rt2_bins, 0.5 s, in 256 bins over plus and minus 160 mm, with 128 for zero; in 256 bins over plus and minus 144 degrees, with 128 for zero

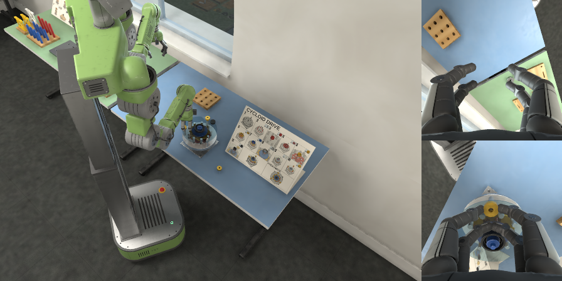R 333 109 140, 0 -1 -100, 36 93 0, 20, tips 17 -19 146, 18 17 145, -18 5 141, -18 -5 142. L 281 519 350, 1 0 -100, -100 6 -1, 56, tips 19 36 146, 18 -36 146, -18 -36 146, -18 36 146. Base. Camera 17 -1002 1462, 24 58 -78, 94 -34 4

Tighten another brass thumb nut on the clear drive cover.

0 127 124 128 128 128 115 249 128 128 128 128 128 128 128 128 128 128 128 128 128 128 128 128 128 128 141 128 128 128 128 128 128 128 128 128 128 128 128 128 128 128
